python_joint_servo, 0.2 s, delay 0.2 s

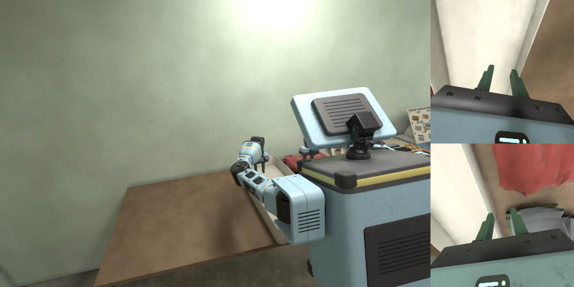R joints 101 24 -81 63 85 -91 -142, 611 -180 187, 0 6 -100, 0 -100 -6, 36. L joints 97 18 -72 61 77 -95 40, 613 145 186, 0 -7 -100, 0 100 -7, 36. Torso joints 472. Base. Camera -476 556 906, 91 -12 -40, -17 -98 -9
right.servo_j([1.767, 0.418, -1.408, 1.098, 1.476, -1.593, -2.471])
right.gripper.move(0.036)
left.servo_j([1.697, 0.322, -1.258, 1.058, 1.345, -1.663, 0.692])
left.gripper.move(0.036)
torso.move(0.472)
base.move(0.000, 0.000, 0.000)

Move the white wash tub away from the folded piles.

right.servo_j([1.766, 0.420, -1.407, 1.095, 1.477, -1.591, -2.475])
left.servo_j([1.699, 0.317, -1.259, 1.052, 1.344, -1.663, 0.691])
base.move(-0.026, 0.042, 0.014)
